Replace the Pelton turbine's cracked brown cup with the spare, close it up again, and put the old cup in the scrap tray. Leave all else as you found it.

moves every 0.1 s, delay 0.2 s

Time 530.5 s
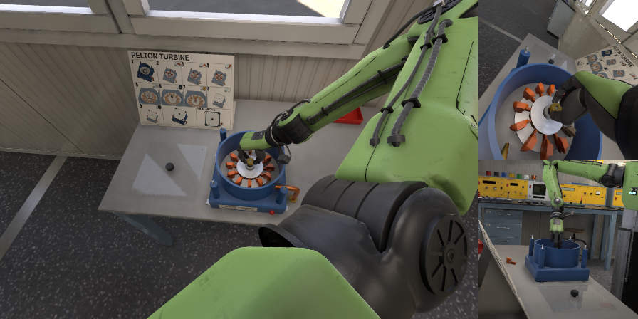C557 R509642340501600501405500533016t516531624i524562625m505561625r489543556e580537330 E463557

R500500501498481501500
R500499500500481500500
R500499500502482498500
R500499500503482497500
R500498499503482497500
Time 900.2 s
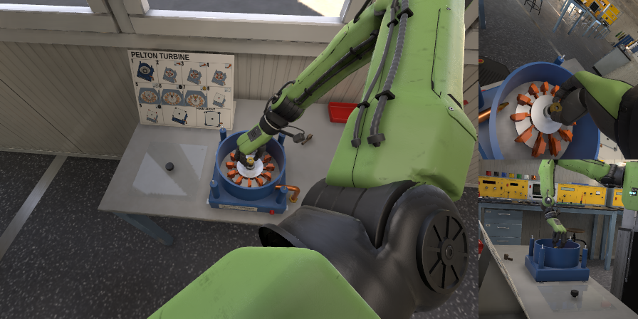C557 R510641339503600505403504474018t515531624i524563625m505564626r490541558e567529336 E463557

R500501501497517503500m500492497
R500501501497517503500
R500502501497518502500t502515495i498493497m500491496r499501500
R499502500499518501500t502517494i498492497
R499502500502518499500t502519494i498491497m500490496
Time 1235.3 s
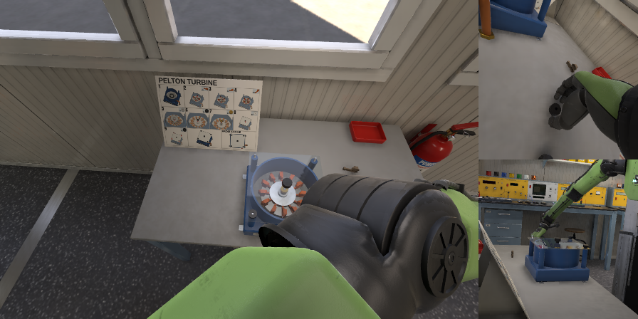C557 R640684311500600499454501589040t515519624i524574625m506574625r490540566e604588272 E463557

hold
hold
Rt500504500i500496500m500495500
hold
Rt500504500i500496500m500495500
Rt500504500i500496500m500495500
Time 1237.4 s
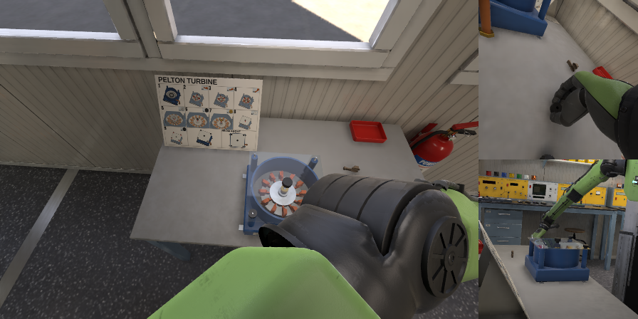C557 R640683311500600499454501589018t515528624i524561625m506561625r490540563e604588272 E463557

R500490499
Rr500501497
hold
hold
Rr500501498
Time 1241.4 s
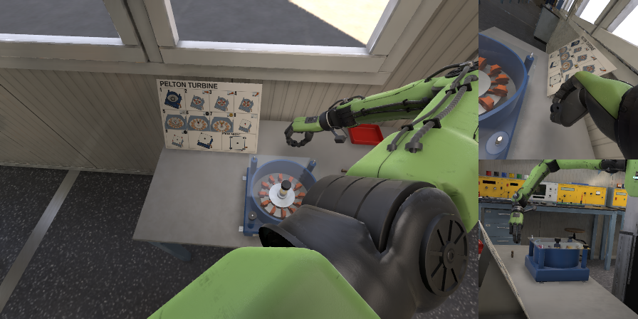C557 R549652367488599501409489540018t515528624i524561625m505561625r490543556e595552317 E463557

R471488498501497500500
R471488497501497500500
R472488496501497499500
R474489495501497499500
R476490492501496499500
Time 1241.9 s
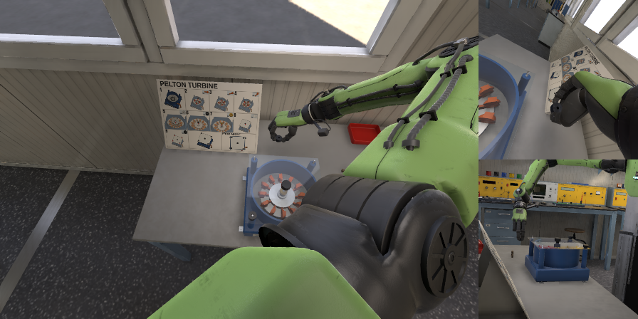C557 R533646367489599502406489534018t515528624i524561625m505561625r490543556e590546322 E463557

R477492490501497499500
R478494487500497498500
R480496484500497497500
R482498482500497497500
R485500481499498497500
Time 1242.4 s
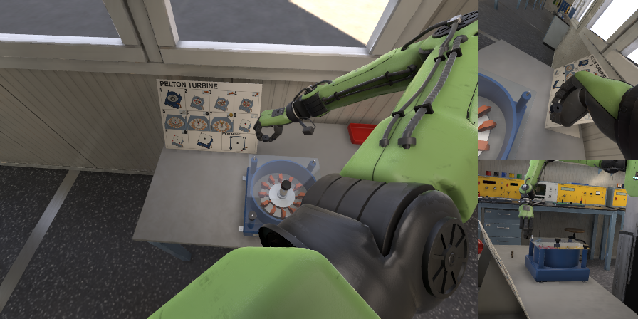C557 R521642362492600502404492528018t515529624i524561625m505561625r490543556e584540327 E463557

R488501481499499497500
R490501482499499497500
R493502484499499497500
R496503487499499498500
R498503490499499499500
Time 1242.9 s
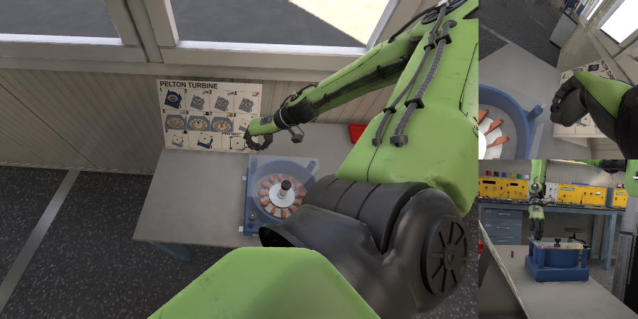C557 R514642353498600501403498525018t515529624i524561625m505561625r490543556e580536330 E463557

R499502493499499499500t500513497
hold
hold
hold
hold
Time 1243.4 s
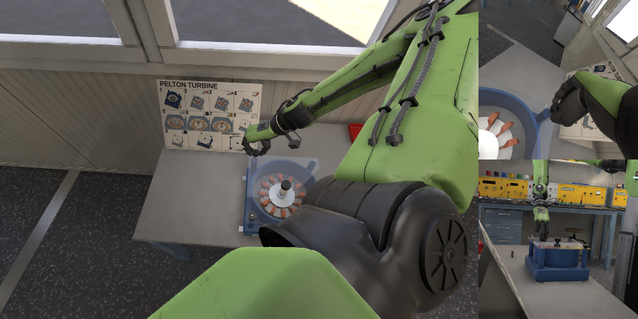C557 R514643349500600500403500524018t514528624i523561625m505561625r490543556e579536330 E463557

R499499499
hold
R498499499
R498499499
R499499499
hold
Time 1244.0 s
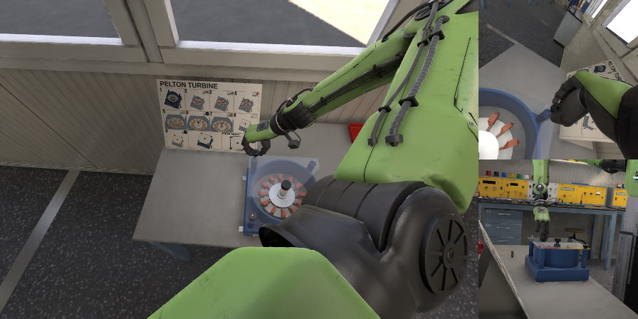C557 R513643348500600500403500524018t514528624i523560625m505561625r490543556e579536330 E463557

hold
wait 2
R500504500e499503500
R500508500e499508500
R500510500e499509500
hold
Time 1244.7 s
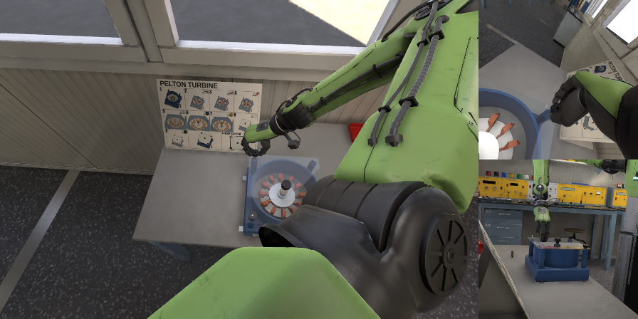C557 R513643348500600500403500524018t514528624i523560625m505561625r490543556e579536330 E463557

hold
hold
hold
hold
R500501499
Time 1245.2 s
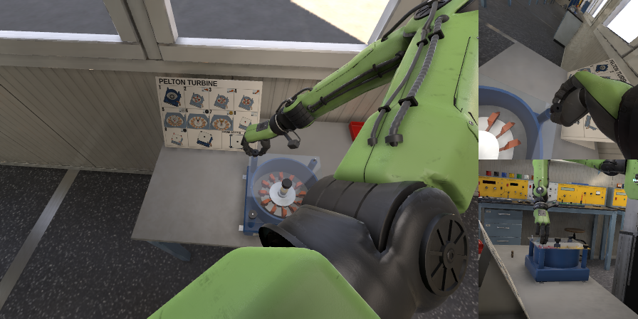C557 R513643348500600500403500524018t514528624i523560625m505561625r490543556e579536331 E463557

R500503499e500503500
R499506500e499506501
R499506500
hold
R500500500
hold
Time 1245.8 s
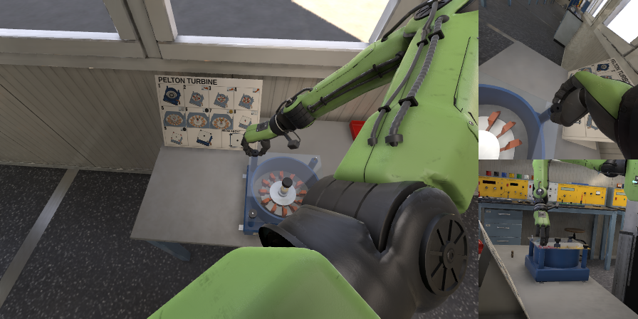C557 R513643348500600499403500524018t514528624i523560625m505561625r490543556e579536330 E463557

hold
R500501500
R500504500
R500505500
R500504500
Rt502515496m500491496
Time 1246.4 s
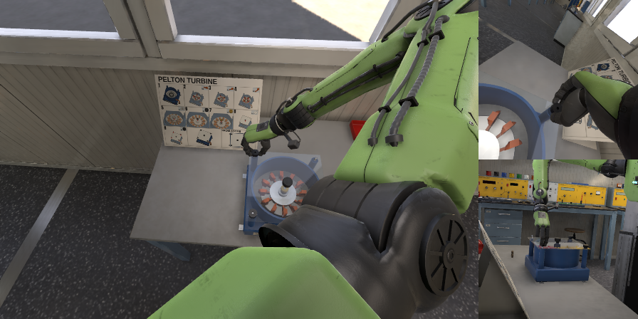C557 R513643348500600499403500524018t514528624i523561625m505561625r490543556e579536330 E463557

Rt502518495i499493498m500491496
Rt503520493i499492497m500490495
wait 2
R500501500499504500500t502520494
R501502500498510502500
R501503500501513501500
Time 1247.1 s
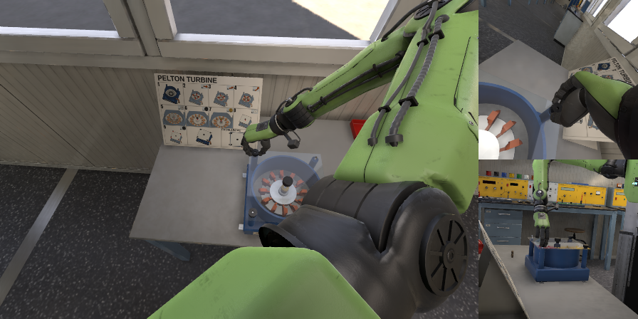C557 R513643349500600499403500524017t515528624i524560625m505560624r490543556e579536331 E463557

R502503499504515499500
R501501499504517498500
R501500500501517499500
R502500500499518500500
R502500500497518501500
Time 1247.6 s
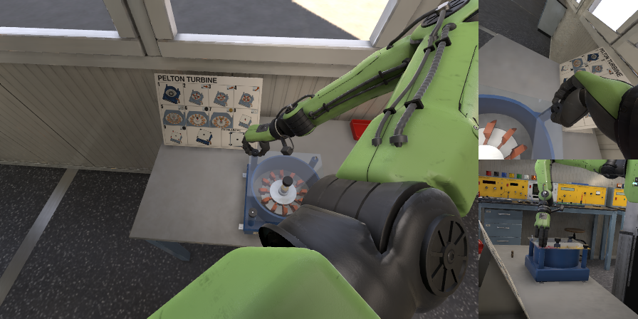C557 R513643349501600503412499548017t514528624i524560624m505560624r490543556e582538329 E463557

R501499500497519500500
R501499500496519499500
R501499500497518499500
R500499500499518498500
R501500500500518498500
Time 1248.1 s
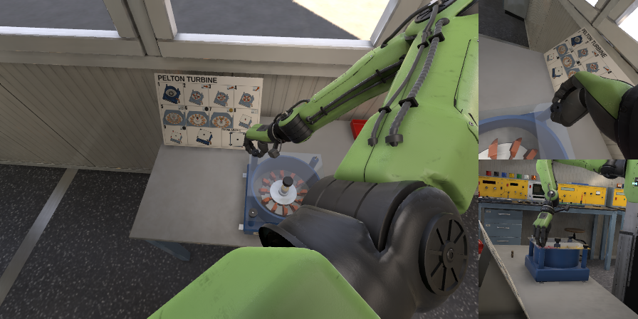C557 R513642349501600498430502572017t515530624i524561625m506561624r490543556e579536331 E463557

R500500500501518499500t502518495i498489497
R500500499502517500500
R501500499503516501500
R501500499503515502500
R501501499503514503500
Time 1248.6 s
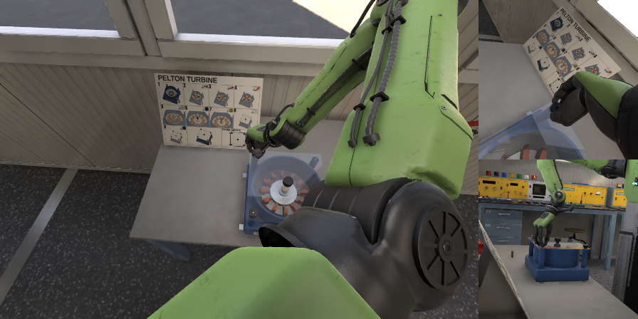C557 R513642349501600498459502591017t515529624i525561625m506561624r490543556e561531339 E463557

R501501499502510502500
Rt501518494m500490496
R501500500500501500500t501512496i498493497m500492497
Rt501513496
R500500500
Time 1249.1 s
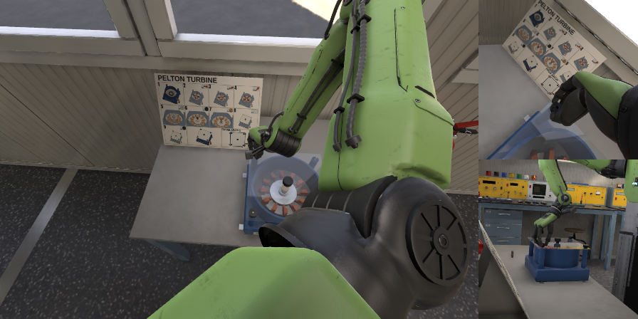C557 R513642349497600502475498597017t515529624i525561625m506561624r490543556e554531341 E463557

Rt500506499i499497500m500496499
R500500499t500500501i500500501m500501500
Rt500499500i500502500m500502500
Rt500497500i500503500m500503500
Rt500496499i500504499m500503499
Rt500491500i500511500m500510500r500499503
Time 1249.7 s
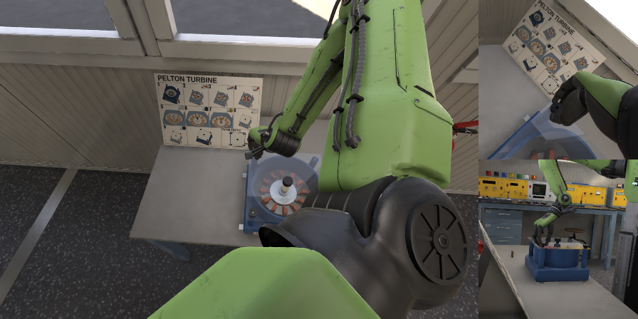C557 R513642349497600502475498597021t515527625i525563626m506563625r490543556e554531341 E463557

Rt500494500m500510501r500498506
Rr500497507
Ri499502500r500498506
Ri499500500r500499504
R499500501499496499500
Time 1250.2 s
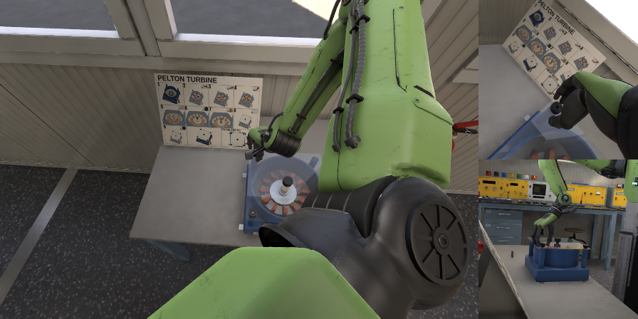C557 R513643349497600501475498597039t515520624i525574626m506574625r490540562e554531341 E463557

R499500501498491497500
R500499500498488497500r500500501
R500499500498487498500
R500499501498486499500
R500500500498486500500
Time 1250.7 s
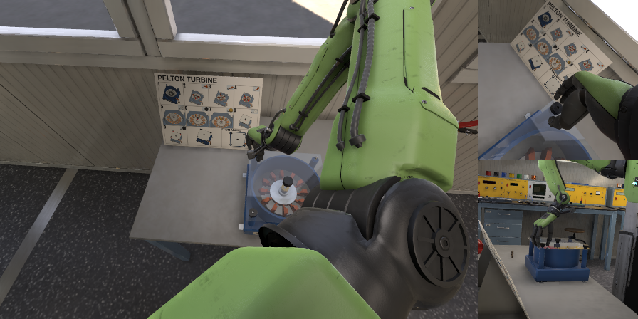C557 R513642349501600499463502593040t515520624i524574626m506574626r490540566e560530339 E463557

R500500500498485501500
R500500500499484501500
R500500500501484502500
R501500500502484502500
R500500500502484501500
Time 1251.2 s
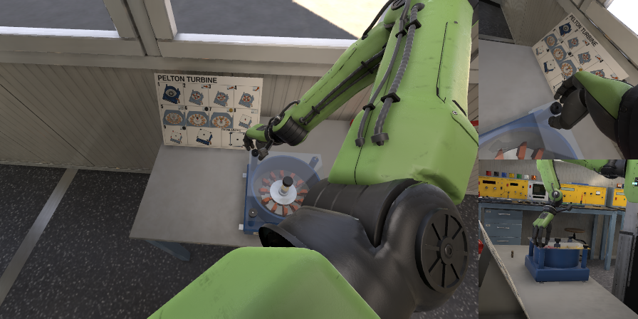C557 R513642349502600496439504579040t515520624i524574626m506574626r490540566e575534333 E463557

R500501500503483501500
R499502499504483500500
R500502499504483499500
R500502500501483500500
R500502501499483501500
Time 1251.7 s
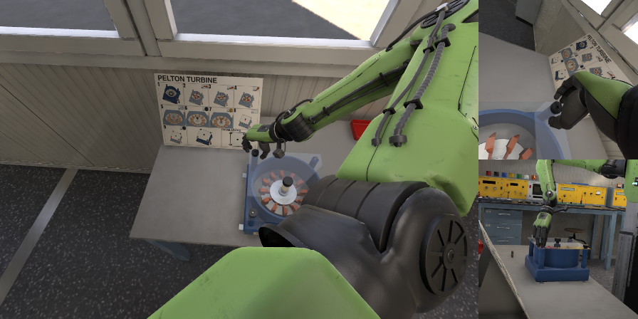C557 R513643349501600502418499557040t515520624i524574626m506574626r490540566e583539328 E463557

R500501501497483502500
R500500500496482502500
R501499500497482500500t499500500
R501498500500483499500
R500497500502483498500
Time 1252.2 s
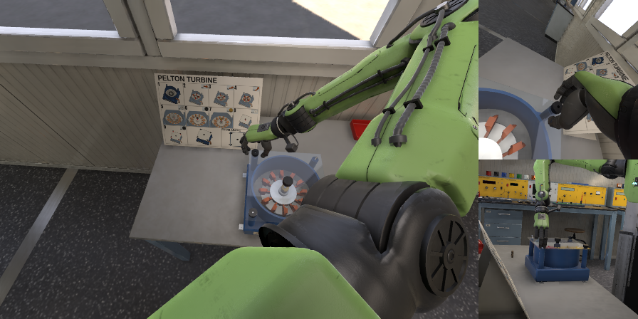C557 R513643349498600499405499531040t516520624i524574626m506574626r490540566e581538329 E463557

R499498499503483497500
R499498499503483497500
R499499500503484497500
R499499500502484497500
R499499499502484497500
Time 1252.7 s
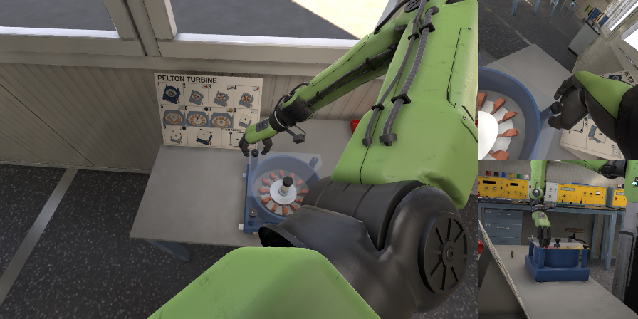C557 R514642348502600503400503497040t515520624i524574626m506574626r490540566e572532334 E463557

R499500499502484497500
R499500499502485497500
R500500500501486498500
R500500500500486498500
R500500500500487498500
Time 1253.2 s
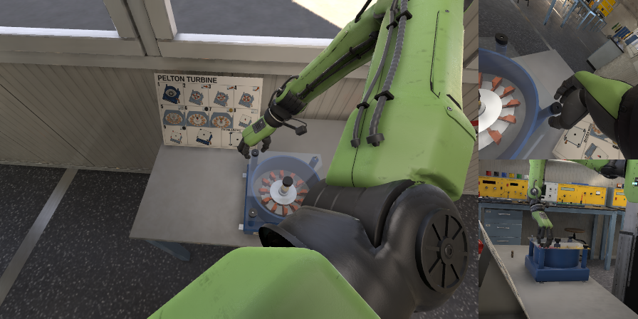C557 R514642348506600508405508469040t515520624i524574626m506574626r490540566e563529338 E463557

R499500500500488498500
R499500499500491499500
hold
hold
Rt500501500i500498500m501498500
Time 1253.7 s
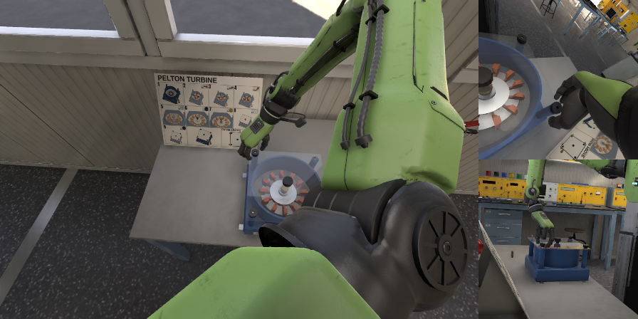C557 R514642348507599509414511450040t515520624i524574626m506574626r490540566e557527340 E463557

Rt500505500i500494500m501495500
Rm500495500
Rt500504500i500494500m500494500
Rt500504500i500494500m500494500
Rt500504500i500494500m500494500
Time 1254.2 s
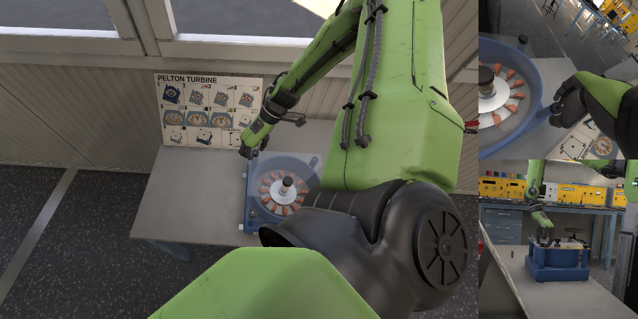C557 R514642348507599509414511450030t515524624i524569626m506569626r490540566e557527340 E463557

Rt500504500i500494500m500494500
Rt500504500i500499500m500499500
R500500501t500505500m500500499
Rt500505498i499495498m500495498
Rt501512496i499490497m499490496r500500498
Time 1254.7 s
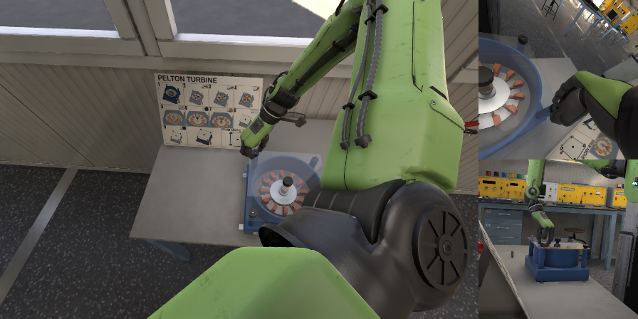C557 R514642348507599509414511450021t515528625i524564626m506564626r490540566e557527340 E463557

Rt501516495i498487496m499488496r500500497
Rt501515496i498489497m499490496r500500497
R500500500500504500500t501517495i498489497m500490496r500500497
R501500501500509501500t501519494i498488496m500490496r500500497
R501500501500512502500r500500497
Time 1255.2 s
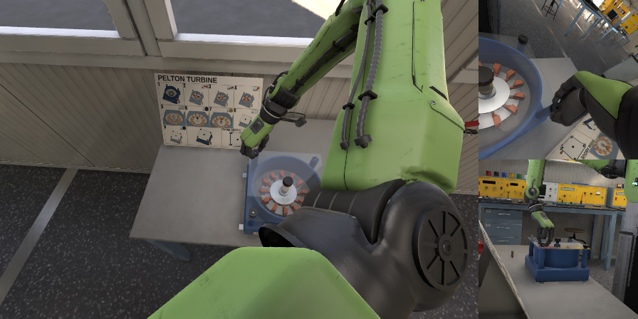C557 R514642348507599509414511451018t515530624i524562626m506562625r490540563e558527339 E463557

R501500501500513502500r500500497
R501501501499514502500m500489495r500501497
R501500501499515502500
R500500501499516503500
R501501501498516503500t503519494r500501499
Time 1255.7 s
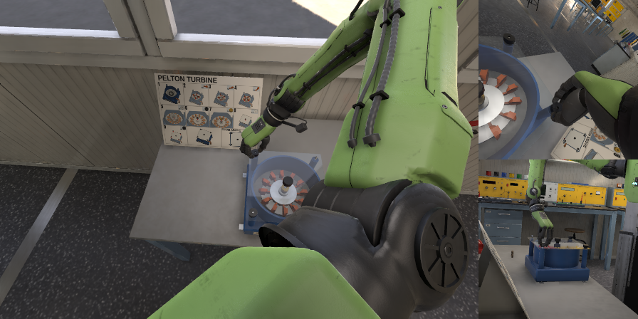C557 R514642348506600507405508471017t514530624i524562626m506563626r490541558e566529337 E463557

R501501501498516503500
R500501501498516503500
R501501501497517503500t504519494r500501499
R501502501497517503500
R501502501497517503500
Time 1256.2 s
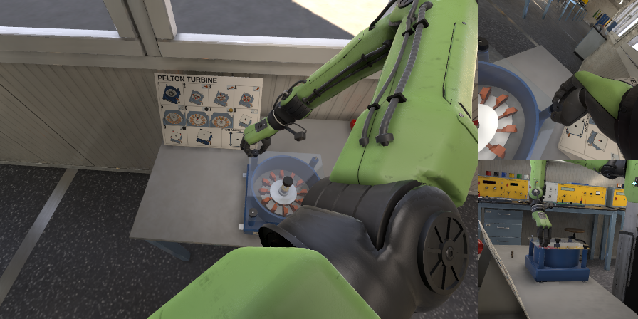C557 R514642348502600502400502500017t514530624i524562626m507563625r490542557e575533333 E463557

R500503501497518502500
R500503500499518501500
R499504499502518500500
R499503499504518499500
R500501499504517498500m499492497
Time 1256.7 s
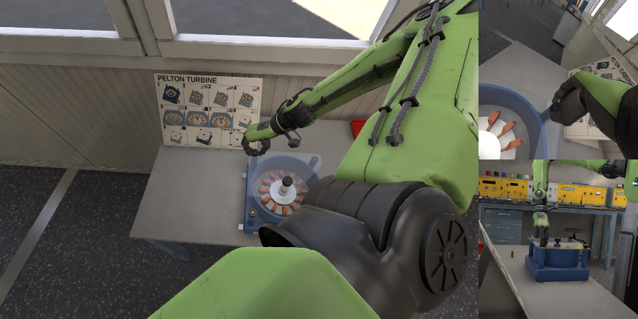C557 R513643349499600499405499531017t516529624i524561625m507561625r490543556e581537330 E463557

R501500499501517499500
R501500500498518500500
R501500501497518501500
R501499501497517500500
R501499501497517499500
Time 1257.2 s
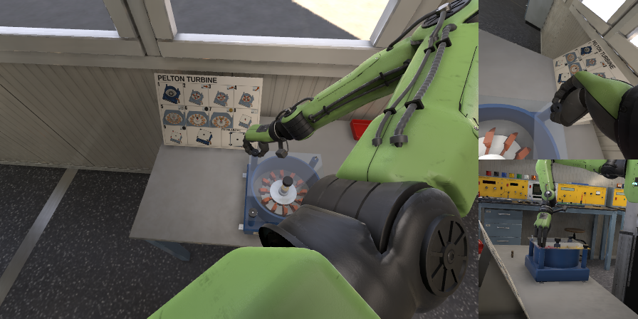C557 R513643349501600501420500560017t515529624i524561625m506561625r490543556e581538329 E463557

R501500501497517499500t502517495i498491497m500493498r500501499
R500500500498516498500t501516495m500494498
R500499500500516498500t501514496i498492498
R499500500501515499500t501515495i498491497
R500500500501515500500
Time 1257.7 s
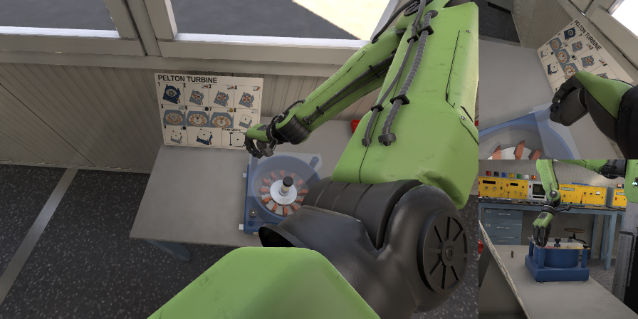C557 R513642349501600496442504581017t516530624i524562625m506562625r490543555e571533335 E463557

R500500499502515500500t501516495
R500501499503514501500t501515495m500495498
R500501499503513502500t501516495m500494498
R501501499503512503500t501515495
R501501500502509502500t501515496
